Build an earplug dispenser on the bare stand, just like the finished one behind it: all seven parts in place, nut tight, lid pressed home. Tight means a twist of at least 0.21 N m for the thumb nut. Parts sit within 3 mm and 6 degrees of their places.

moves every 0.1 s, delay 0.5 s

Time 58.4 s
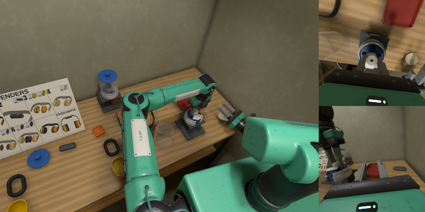C551 R615714428433482572573500568033e665737297 L574714412500600500588500547033e495650363

L500504499
L500505498
L500505498
hold
hold
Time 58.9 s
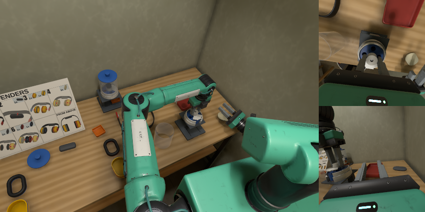C551 R615714427433482572573500568033e665737297 L574715413500600500588500547034e495650363

L499500499
L499501499
L499502498
L499502498
L499502499
L500501499
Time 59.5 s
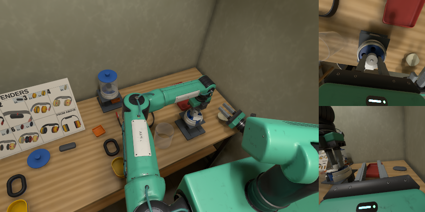C551 R615714428433482572573500568033e665737297 L574716412500600500588500547033e496651363

hold
hold
L499500499500500500515
L499500499500500500513
hold
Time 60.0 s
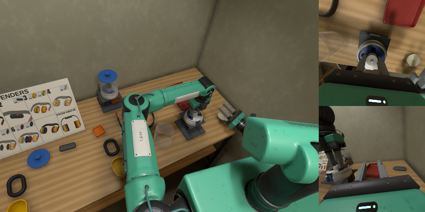C551 R615714428433482572573500568033e665737297 L574718412500600500588500547033e496652363

hold
hold
hold
L499495498
L499490498
